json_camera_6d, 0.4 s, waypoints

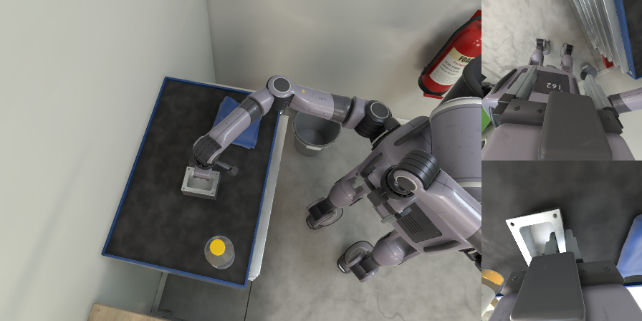R -124 39 1094, -16 33 93, 18 -92 36, 18. L 320 96 799, 0 37 93, -54 -78 31, 94. Camera 1070, 0 -37 -93
{"right": {"position": [-0.124, 0.039, 1.094], "rotation": [-0.972, -0.222, -0.083, 0.179, -0.917, 0.358], "gripper": 0.018}, "left": {"position": [0.320, 0.096, 0.799], "rotation": [-0.840, 0.504, -0.202, -0.542, -0.780, 0.311], "gripper": 0.094}}

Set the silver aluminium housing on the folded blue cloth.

{"right": {"position": [-0.121, 0.010, 1.039], "rotation": [-0.972, -0.222, -0.083, 0.179, -0.917, 0.358], "gripper": 0.000}, "left": {"position": [0.320, 0.096, 0.799], "rotation": [-0.840, 0.504, -0.201, -0.542, -0.781, 0.311], "gripper": 0.094}}
